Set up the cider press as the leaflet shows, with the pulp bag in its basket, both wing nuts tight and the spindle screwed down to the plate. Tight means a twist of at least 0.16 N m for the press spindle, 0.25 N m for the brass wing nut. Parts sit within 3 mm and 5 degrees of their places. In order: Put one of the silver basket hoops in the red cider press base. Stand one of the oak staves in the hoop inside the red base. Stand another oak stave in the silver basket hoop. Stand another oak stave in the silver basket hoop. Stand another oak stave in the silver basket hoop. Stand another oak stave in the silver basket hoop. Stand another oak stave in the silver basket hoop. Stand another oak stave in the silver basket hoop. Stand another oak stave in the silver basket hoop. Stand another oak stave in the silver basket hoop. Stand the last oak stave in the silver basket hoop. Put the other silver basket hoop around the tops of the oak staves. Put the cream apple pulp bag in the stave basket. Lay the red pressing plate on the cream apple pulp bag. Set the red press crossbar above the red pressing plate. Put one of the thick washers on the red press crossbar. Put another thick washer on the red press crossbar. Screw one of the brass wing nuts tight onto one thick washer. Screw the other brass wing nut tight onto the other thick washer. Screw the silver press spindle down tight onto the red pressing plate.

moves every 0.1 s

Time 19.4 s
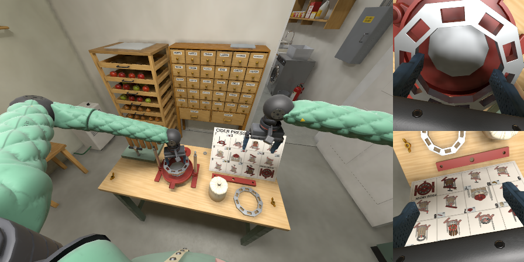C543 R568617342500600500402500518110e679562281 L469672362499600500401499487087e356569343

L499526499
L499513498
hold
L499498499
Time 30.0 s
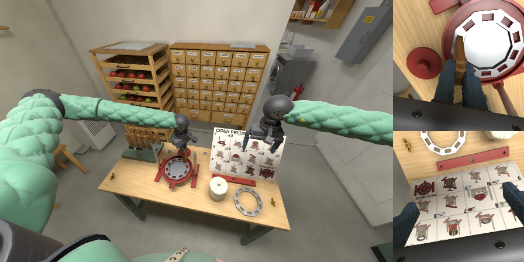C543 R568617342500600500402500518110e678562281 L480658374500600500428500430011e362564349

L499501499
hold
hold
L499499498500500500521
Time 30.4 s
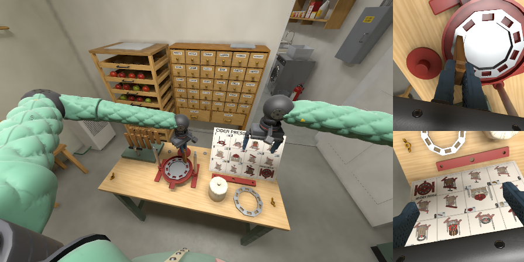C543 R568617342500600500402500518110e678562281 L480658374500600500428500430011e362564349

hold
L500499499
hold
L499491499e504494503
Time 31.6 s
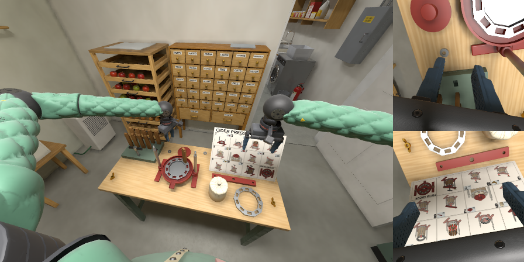C543 R568617342500600500402500518110e679562281 L456652396501600500450500414036e350559339

L461504534501488501500
L461505534500487501500
L460505534500487500500e498503498
L462506533501488500500e499502499
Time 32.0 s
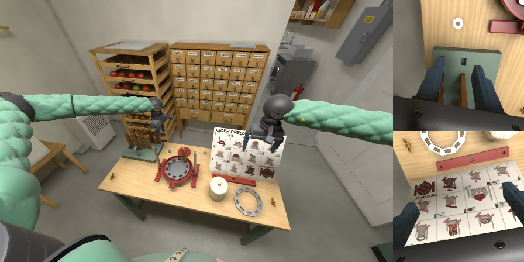C543 R568617342500600500402500518110e679562281 L438655411500600500467500406036e345560335

L464505531501489500500e502503502
Re499499503 L471504526500490501500
L477502520500492501500
L487500511501495500500
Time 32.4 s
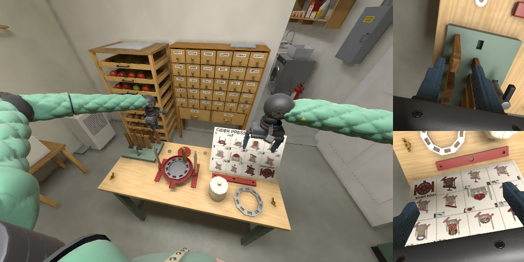C543 R568616342500600500402500518110e679560281 L427657422500600499480499402036e345560334

L494499503
L499498500
hold
hold
hold
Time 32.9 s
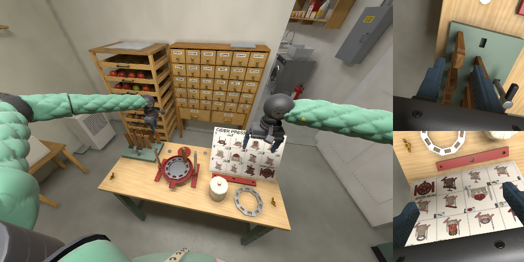C543 R568616342500600500402500518110e679560281 L426657423500600500481500402036e344560333

hold
L502498498
hold
hold
hold
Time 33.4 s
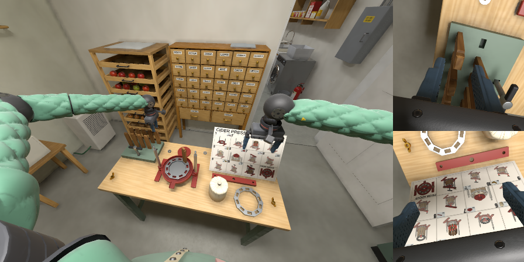C543 R568616341500600500402500518110e679560281 L426657422500600500481500402036e344560333

L500505499
L500512499
L501514498
L501511498
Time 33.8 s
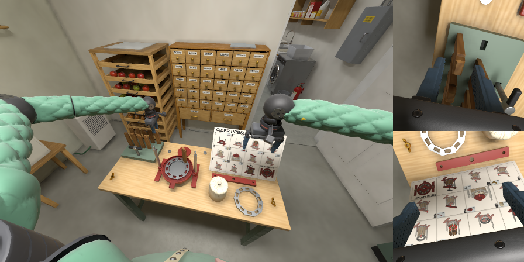C543 R568616342500600500402500518110e679560281 L426661422500600500481500402036e345562334

L501510499
L500510499
hold
L501500499
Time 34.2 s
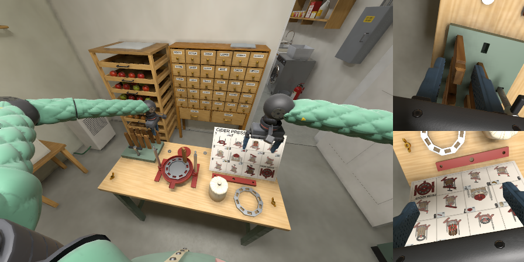C543 R568616341500600500402500518110e679560281 L426666422500600500481500402036e345564334

L501498499
L501498499500501500464
hold
hold
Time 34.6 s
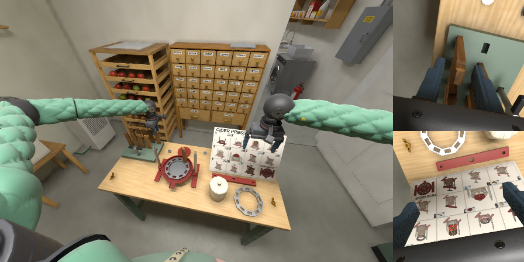C543 R568616341500600500402500518110e679560281 L426666422500600500480500402036e346564335

hold
hold
hold
L500493498
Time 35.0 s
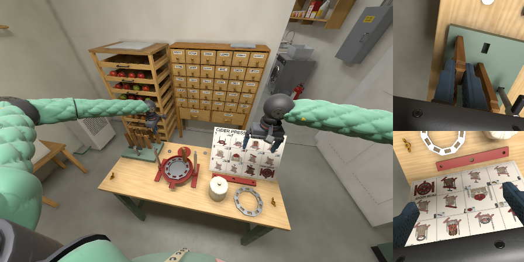C543 R568616341500600500402500518110e679560281 L426666422500600500480500402011e346564335

L500483498
L501477499
L501478499e504493504
L501485498
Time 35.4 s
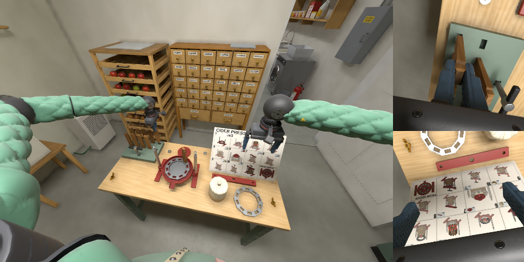C543 R568618341500600500402500518110e679561281 L426659422500600500480500402011e344563333

hold
hold
L500498499
hold
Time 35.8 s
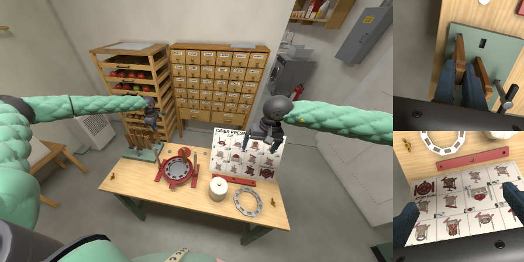C543 R568618342500600500402500518110e679561281 L426659422500600500480500402011e344562333

hold
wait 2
L501497498
hold
hold
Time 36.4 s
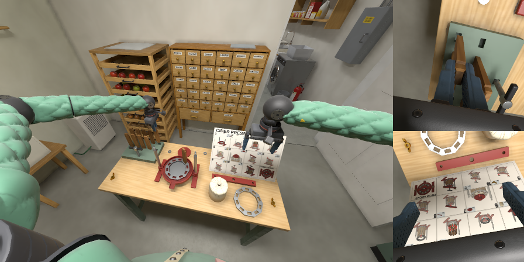C543 R568618341500600500402500518110e679561281 L426658422500600500480500402011e344562333

L500498499
L502497498
L510489489500504501500
L520481480500508501500
L528473473500511500500
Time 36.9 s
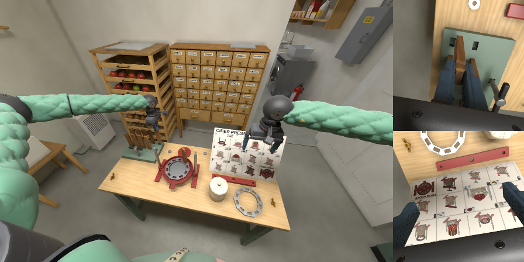C543 R568618341500600500402500518110e679561280 L430655418500600500475500403011e344561332

L531470469500512500500e504490505
L533469467500513500500e507489507
L533470468499513500500e509491508
L533470469499513500500e510491510
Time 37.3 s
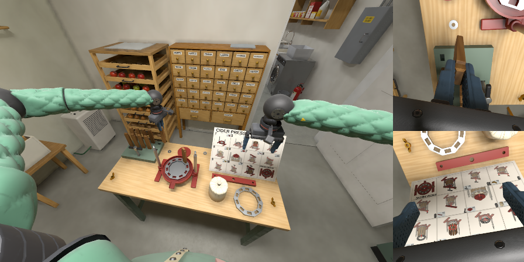C543 R568617342500600500402500518110e679561281 L445640404500600500455500411011e343555333

L533470467500514500500e509492509
L533469468500513500500e510491510
L533469467499513500500e514490513
L533469467499513500500e515490514
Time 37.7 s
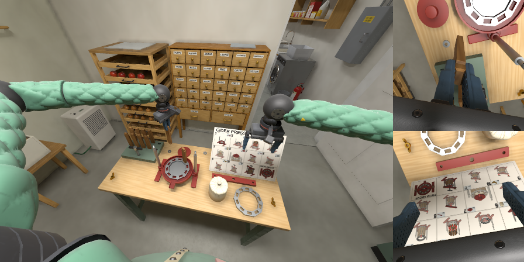C543 R568617342500600500402500518110e679561281 L459628390500600500438500422011e346551335

L533469467500513500500e516490514
L532471468500513500500e518488515
L532470468499514500500
L532471468499514500500
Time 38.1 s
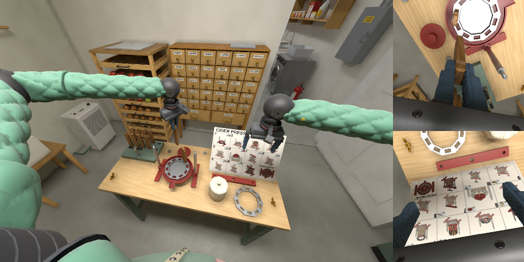C543 R568617342500600500402500518110e678561281 L473615376499600500423500436011e352545340

L532479468500515500500
L528493472500516500500
L523510476499517500500e521505517
L513530485499517499500e514514512
